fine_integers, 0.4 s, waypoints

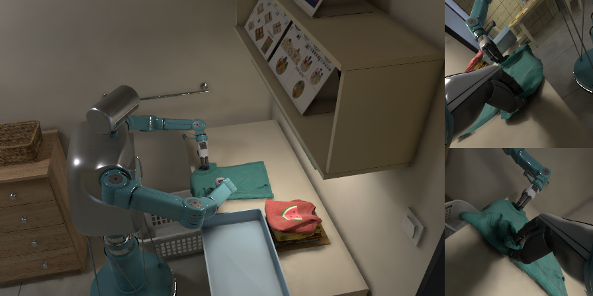R 511 -20 36, 2 21 -98, 6 97 21, 22, tips 15 28 124, 21 65 125, 4 66 125. L 475 230 14, 1 -11 -99, -7 99 -11, 1, tips 16 -41 122, 20 -57 124, 4 -57 124. Base. Camera 270 -1426 1378, 15 79 -60, 98 -21 -3
51095,-2043,3621,1034,31122,3351,2222,1540,2827,12443,2097,6546,12533,411,6553,12524,47482,22982,1426,-1157,31312,-1696,107,1570,-4079,12211,2042,-5651,12429,379,-5721,12390,0,0,0

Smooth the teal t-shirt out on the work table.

50511,-1873,4347,1004,30827,5381,3626,1533,2150,12440,2100,7154,12539,410,7204,12527,47490,22974,1374,-1157,31314,-1684,0,1696,-5016,11831,2007,-4863,12142,404,-5385,12245,2,-8,0
